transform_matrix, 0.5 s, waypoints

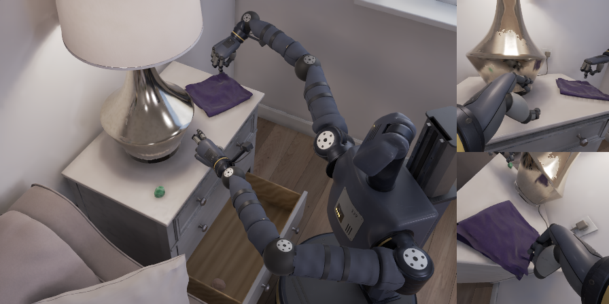R 288 -779 795, 24 -3 -97, 88 43 20, 0, tips 21 44 81, 17 48 124, 6 44 74, -10 40 66, -22 39 59. L 428 -404 809, -25 -76 -60, -69 58 -44, 58, tips 11 -22 124, 22 -104 125, 4 -87 125, -10 -43 56, -22 -42 51. Camera 692 661 2007, -19 -63 -75, -96 28 1
right matrix: -0.411 0.880 0.237 0.288 0.903 0.429 -0.026 -0.779 -0.124 0.203 -0.971 0.795; gripper: 0.000; thumb: 0.021 0.044 0.081; index: 0.017 0.048 0.124; middle: 0.006 0.044 0.074; ring: -0.010 0.040 0.066; little: -0.022 0.039 0.059
left matrix: -0.683 -0.686 -0.250 0.428 -0.301 0.576 -0.760 -0.404 0.666 -0.444 -0.600 0.809; gripper: 0.058; thumb: 0.011 -0.022 0.124; index: 0.022 -0.104 0.125; middle: 0.004 -0.087 0.125; ring: -0.010 -0.043 0.056; little: -0.022 -0.042 0.051

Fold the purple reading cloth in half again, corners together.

right matrix: -0.300 0.910 0.286 0.277 0.954 0.289 0.081 -0.770 -0.009 0.297 -0.955 0.781; thumb: 0.021 0.044 0.080; ring: -0.010 0.040 0.067
left matrix: -0.683 -0.687 -0.249 0.428 -0.301 0.576 -0.760 -0.404 0.665 -0.444 -0.600 0.809; index: 0.022 -0.106 0.124; ring: -0.010 -0.044 0.055
